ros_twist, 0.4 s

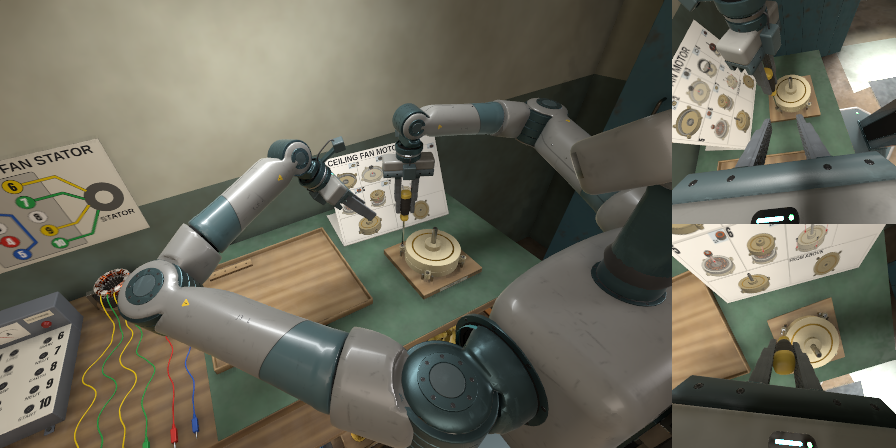R 580 -74 202, 1 -1 -100, -48 -88 0, 29. L 549 76 277, 0 -65 -76, -100 1 0, 46. Base. Camera -31 391 775, 72 -29 -63, -43 -90 -8

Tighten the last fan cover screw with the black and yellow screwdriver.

right_twist: {linear: {x: 0.001, y: 0.000, z: -0.015}, angular: {x: 0.01, y: 0.00, z: 1.19}}
right_gripper: {position: 0.000}
left_twist: {linear: {x: 0.000, y: 0.000, z: 0.000}, angular: {x: 0.00, y: 0.00, z: 0.00}}
left_gripper: {position: 0.046}
cmd_vel: {linear: {x: 0.000, y: 0.000}, angular: {z: 0.000}}
